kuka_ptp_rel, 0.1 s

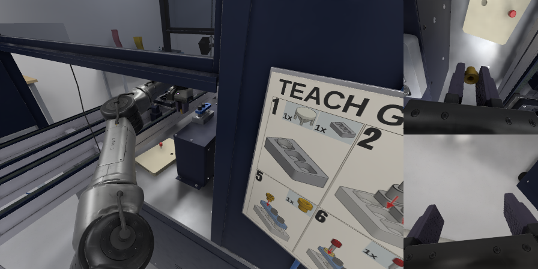R joints 9 36 -62 134 25 -104 71, 221 -130 629, 0 0 -100, 0 100 0, 94. L joints 61 108 -53 53 92 -102 3, 146 867 1019, 1 0 -100, -81 59 -1, 21. Torso joints 207. Base. Head 85 33. Camera 168 89 1377, 7 84 -54, 100 -9 0

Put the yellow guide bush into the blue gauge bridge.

R: PTP_REL {A1 -0.07, A2 0.06, A3 -0.02, A4 0.06, A5 -0.03, A6 0.01, A7 0.03}
L: PTP_REL {A1 -2.57, A2 -1.40, A3 5.25, A4 -1.99, A5 -2.59, A6 -1.52, A7 -0.77}
L: GRIP(0.0)
